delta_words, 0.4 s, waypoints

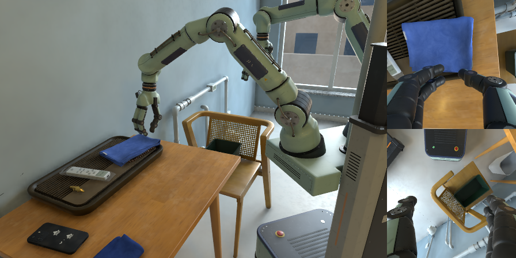R 339 357 1478, 0 100 0, -95 0 -30, 152, tips 0 -92 177, 15 90 178, -15 90 178. L -222 505 1148, -12 99 -11, 61 16 78, 30, tips 0 27 176, 15 -25 178, -15 -26 178. Camera 1384, -1 41 91, 100 4 0

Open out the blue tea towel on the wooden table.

R right 0 tipaway 0 L right 27 away 31 tipnear 2 cw 3 tipright 1t500500501i500500500m500500500
